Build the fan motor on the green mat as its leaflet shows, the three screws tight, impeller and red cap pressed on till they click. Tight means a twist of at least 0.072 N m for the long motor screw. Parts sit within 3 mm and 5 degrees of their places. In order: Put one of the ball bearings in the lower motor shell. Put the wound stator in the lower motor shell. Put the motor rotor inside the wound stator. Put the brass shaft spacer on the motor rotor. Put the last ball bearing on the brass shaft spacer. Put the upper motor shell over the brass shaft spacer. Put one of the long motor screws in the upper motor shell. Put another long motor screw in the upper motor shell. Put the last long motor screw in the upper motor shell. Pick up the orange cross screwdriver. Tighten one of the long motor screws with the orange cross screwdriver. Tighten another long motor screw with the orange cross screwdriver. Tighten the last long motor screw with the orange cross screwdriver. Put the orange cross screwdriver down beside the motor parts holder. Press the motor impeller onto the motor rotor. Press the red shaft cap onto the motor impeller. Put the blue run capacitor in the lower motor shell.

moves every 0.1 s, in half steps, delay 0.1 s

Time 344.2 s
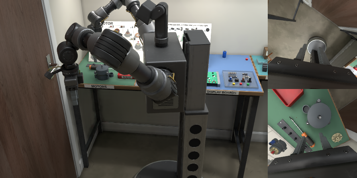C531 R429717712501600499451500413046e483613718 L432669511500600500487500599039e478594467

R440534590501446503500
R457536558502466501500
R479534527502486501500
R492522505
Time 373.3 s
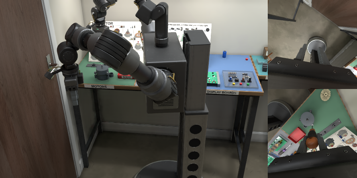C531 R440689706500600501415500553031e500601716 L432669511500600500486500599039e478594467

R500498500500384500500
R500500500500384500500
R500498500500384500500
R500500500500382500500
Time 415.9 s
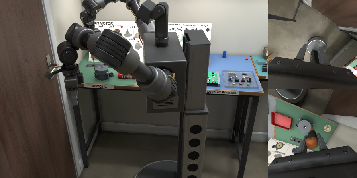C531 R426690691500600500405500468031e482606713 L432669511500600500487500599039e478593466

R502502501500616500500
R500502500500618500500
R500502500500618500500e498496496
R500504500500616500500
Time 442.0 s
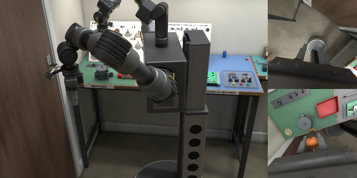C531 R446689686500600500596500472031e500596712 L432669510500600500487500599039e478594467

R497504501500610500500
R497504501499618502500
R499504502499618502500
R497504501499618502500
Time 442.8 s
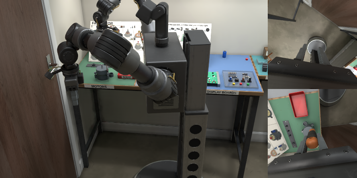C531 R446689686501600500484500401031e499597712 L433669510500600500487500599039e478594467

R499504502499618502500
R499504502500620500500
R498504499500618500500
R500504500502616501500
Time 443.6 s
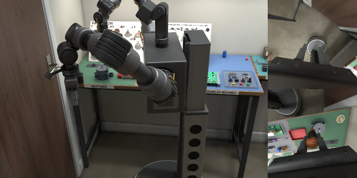C531 R446689686500600500402500519031e499599714 L433669510500600500487500599039e478594467

R500502500500620500500
R500502500500620500500
R500502500500618500500
R500504500499618502500
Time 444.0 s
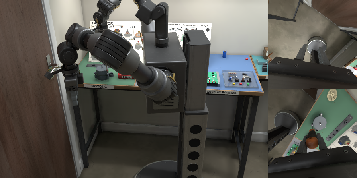C531 R446689686500600500445500583031e499599714 L432669510500600500487500599039e478594467

R500504500499616502500
R499502502500610500500
R497498501500574500500
R500494500500526500500
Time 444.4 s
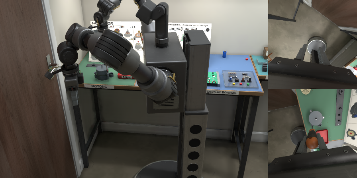C531 R446689686500600500520500598031e499599714 L433669510500600500487500599039e478594467

R501494498499462502500
R501494498499414502500e502502504
R500498500500388500500
R500500500502386501500
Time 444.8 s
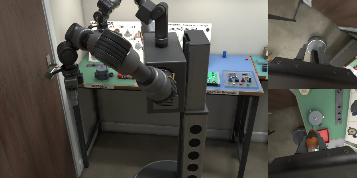C531 R446689686500600500506500600031e499599714 L432669510500600500486500599039e478594467

R498502499500386500500
R500500500500384500500
R500498500500382500500
R500498500500382500500
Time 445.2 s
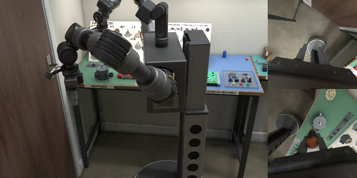C531 R446689686500600500434500575031e499599714 L432669511500600500487500599039e478594467

R500500500500382500500
R500500500500384500500
R500500500500384500500
R501498498500384500500
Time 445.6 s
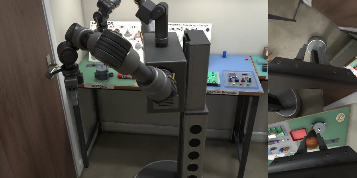C531 R446689686500600500400500504031e499598713 L432669511500600500487500599039e478594467

R501498498500384500500
R500498500499384502500e501502503
R499498502499384502500
R499500502500384500500
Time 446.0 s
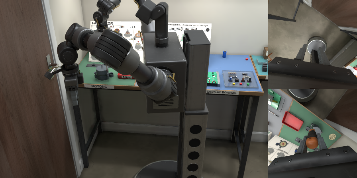C531 R446689686500600500427500432031e499597713 L432669510500600500487500599039e478594467

R502500501502382501500
R501498498500382500500
R501498498500384500500
R500498500500384500500
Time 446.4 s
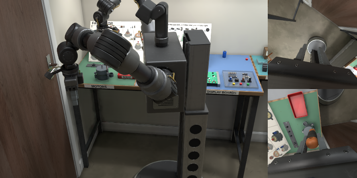C531 R446689686500600500498500400031e499597712 L432669511500600500487500599039e478594466

R502500501500384500500
R500500500500384500500
R500500500500382500500
R500498500500390500500
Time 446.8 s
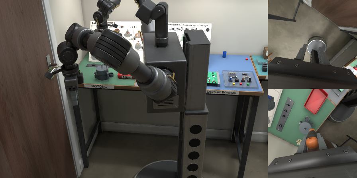C531 R446689686500600500570500428031e500596711 L432669511500600500487500599039e478594466

R500498500500428500500
hold
R501500498500494500500
hold
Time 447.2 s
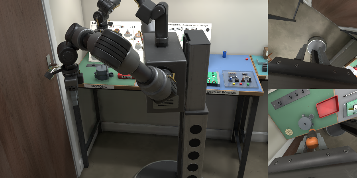C531 R446688686500600500596500473031e500595711 L432669511500600500487500599039e478593466

hold
R502504501
R504508500500506500500
R503508499500544500500
R498506499500584500500
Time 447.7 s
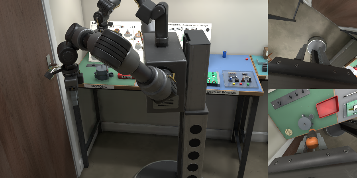C531 R446689686500600500596500472031e499595711 L432669510500600500487500599039e478593466

R497504501500610500500e495512509
R497504501500616500500
R499504502499618502500
R499504502499618502500
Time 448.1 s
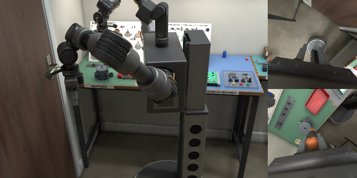C531 R446689686501600500560500420031e499597712 L432669510500600500486500599039e478594466

R500504500499618502500
R500504500500618500500
R498504499500616500500
R497504501500618500500
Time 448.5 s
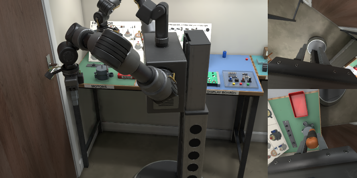C531 R446689686500600500484500401031e499597713 L433669510500600500487500599039e478594467

R499504502500618500500
R499504502500618500500
R499504502500618500500
R499504502500618500500
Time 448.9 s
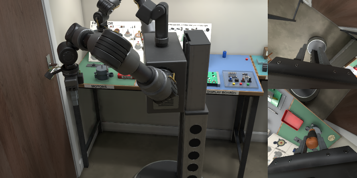C531 R446689686500600500418500442031e499598713 L433669510500600500487500599039e478594467

R500504500502618501500
R500504500502616501500
R500504500500618500500
R499504502500618500500
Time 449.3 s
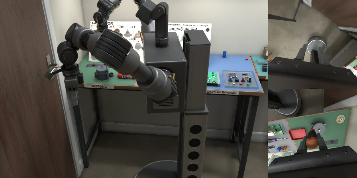C531 R446689686500600500402500518031e499598713 L433669510500600500487500599039e478594467

R499504502500618500500
R500504500500618500500
R500504500500618500500
R500504500500616500500
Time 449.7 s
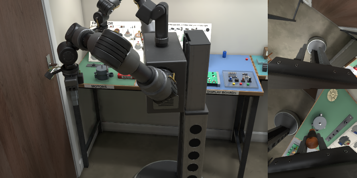C531 R446689686500600500445500583031e499598713 L432669510500600500487500599039e478594467

R500504500499616502500
R500502500499612502500
R500498500499574502500
R500494500500526500500
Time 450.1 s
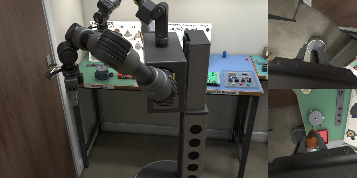C531 R446689686500600501519499598031e499599714 L433669510500600500487500599039e478594467

R500492500500462500500e502504504
R500494500500416500500e502504504
R500498500500390500500
R500500500500386500500
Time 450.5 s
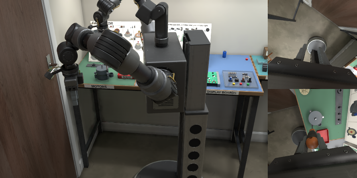C531 R446689686500600500505500600031e499599714 L432669510500600500486500599039e478594467

R500500500500384500500
R501500498500384500500
R502500501500384500500
R502500501500382500500
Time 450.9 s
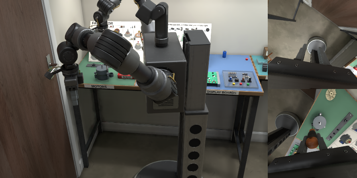C531 R446689686500600500433500574031e499599714 L432669511500600500486500599039e478594467

R500500500500384500500
R501498498500384500500
R501498498500384500500
R500498500500384500500
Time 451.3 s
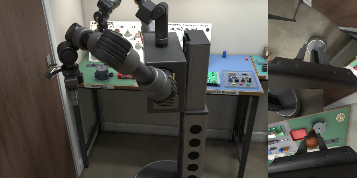C531 R446689686500600500400500504031e500598713 L432669511500600500487500599039e478594467

R498500499500384500500
R500500500500384500500
R500500500500382500500
R500498500499382502500
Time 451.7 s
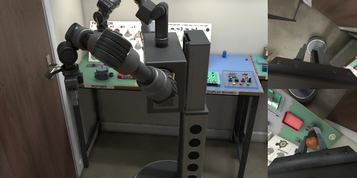C531 R446689686501600500427500431031e499597712 L432669511500600500487500599039e478594467

R500498500499384502500
R500498500500384500500
R500500500500382500500
R500500500500384500500e499502502
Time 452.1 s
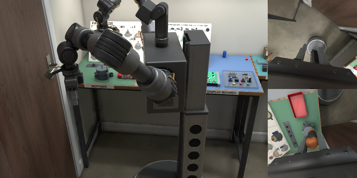C531 R446689686500600500499500400031e500596712 L432669511500600500487500599039e478594467

R500500500500384500500
R500500500500384500500
R500500500500382500500
R500498500500390500500
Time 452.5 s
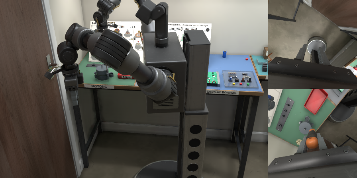C531 R446689686500600500570500429031e500596711 L432669511500600500487500599039e478594467

R500498500500426500500
hold
R500500500500494500500
hold
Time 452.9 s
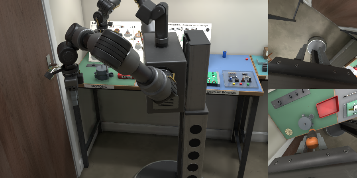C531 R446689686500600500597500474031e500596711 L432669510500600500487500599039e478594467

hold
R503504499
R504508500500508500500
R503508499500544500500
R498504499500584500500
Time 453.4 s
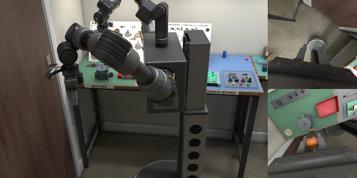C531 R446689686500600500595500470031e500596711 L432669510500600500487500599039e478594467

R498504499500610500500
R497504501500618500500
R499504502499618502500
R499504502499620502500
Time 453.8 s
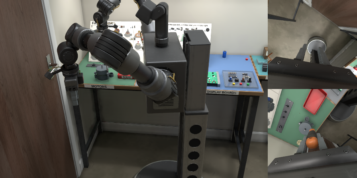C531 R446690686501600500552500415031e499596711 L432669510500600500487500599039e478594467

R500504500499620502500
R500504500500618500500
R500504500500618500500
R498504499500616500500
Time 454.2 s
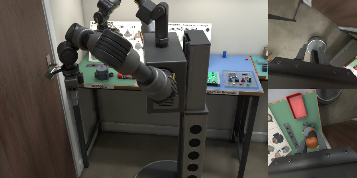C531 R446690686500600500474500403031e499597712 L433669510500600500487500599039e478594467

R498504499500618500500
R500504500500618500500
R500504500500618500500
R500504500500618500500
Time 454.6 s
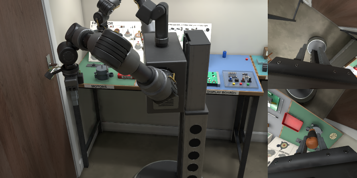C531 R446690686500600500413500451031e499597712 L432669510500600500487500599039e478594467

R500504500500618500500
R500502500500618500500e496510510
R500502500500618500500
R499504502500618500500
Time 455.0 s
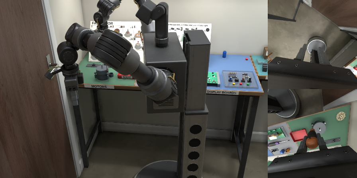C531 R446690685500600500404500528031e499598713 L432669510500600500487500599039e478594467

R500504500499616502500
R500504500499618502500
R500504500499618502500
R500504500498618499500
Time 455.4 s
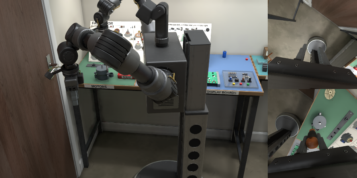C531 R446690686499600501453499588031e499599714 L433669510500600500487500599039e478594467

R500504500498618499500
R498502499498612499500
R500498500499574502500
R501496498499524502500
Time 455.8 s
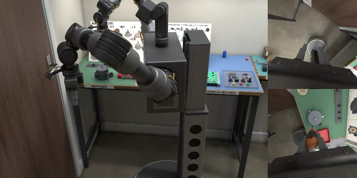C531 R446690686500600501527499596031e498599714 L432669510500600500487500599039e478594467

R500494500499462502500
R500494500500414500500
R500498500500390500500
R500500500500384500500
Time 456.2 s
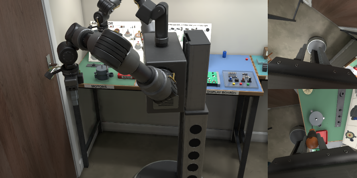C531 R446689686500600500496500600031e499598714 L432669511500600500487500599039e478594467

R500500500500382500500
R500498500500382500500
R500498500500384500500
R500498500500384500500
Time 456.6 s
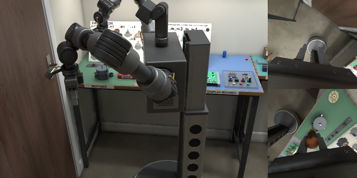C531 R446689686499600500425500567031e500598713 L432669511500600500487500599039e478594467

R500498500500382500500
R500500500502382501500
R500500500502382501500
R500500500500382500500
